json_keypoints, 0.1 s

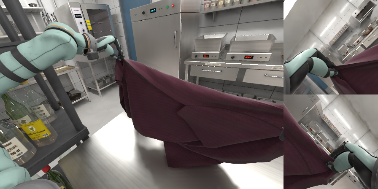R 522 -88 303, 53 -1 -85, 85 -2 53, 0, tips 13 37 102, 17 49 105, 5 48 105. L 501 418 421, 62 0 -79, -79 1 -62, 0, tips 13 -28 106, 18 -40 105, 3 -41 106. Base. Head 38 20. Camera 180 58 503, 65 58 -49, 60 -79 -13
{"right": {"points": [458.0, -87.3, 404.4, 513.2, -87.8, 297.4, 530.2, -88.1, 308.0], "thumb": [13.3, 37.2, 102.1], "index": [16.9, 48.6, 104.8], "middle": [5.1, 48.3, 104.8]}, "left": {"points": [426.3, 417.3, 515.0, 492.7, 417.6, 414.5, 508.5, 417.5, 426.9], "thumb": [12.9, -28.1, 106.1], "index": [17.9, -40.5, 104.9], "middle": [3.5, -41.1, 106.2]}, "base": [0.0, 0.0, 0.000], "head": [0.661, 0.351]}

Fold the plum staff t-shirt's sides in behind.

{"right": {"points": [454.3, -87.1, 411.2, 509.3, -87.8, 304.1, 526.3, -88.1, 314.7], "thumb": [17.3, 63.4, 86.4], "index": [16.6, 26.8, 93.6], "middle": [4.4, 37.3, 99.0]}, "left": {"points": [423.5, 416.4, 522.2, 489.8, 416.3, 421.7, 505.5, 416.1, 434.0], "thumb": [13.0, -39.1, 103.0], "index": [17.4, -37.3, 103.5], "middle": [3.7, -37.8, 104.4]}, "head": [0.658, 0.353]}
